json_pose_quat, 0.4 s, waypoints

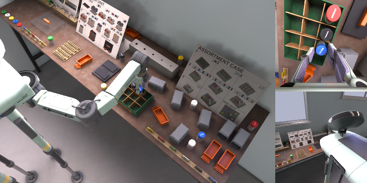R 686 -324 76, 0 0 -100, 96 27 0, 43. Base. Camera 127 -807 1143, 41 37 -83, 67 -74 0
{"arm": {"position": [0.686, -0.324, 0.076], "rotation": [0.000, -0.603, -0.798, -0.001], "gripper": 0.043}, "base": [0.000, 0.000, 0.000]}

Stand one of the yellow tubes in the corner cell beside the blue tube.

{"arm": {"position": [0.686, -0.323, 0.140], "rotation": [0.001, -0.603, -0.798, -0.002], "gripper": 0.056}}
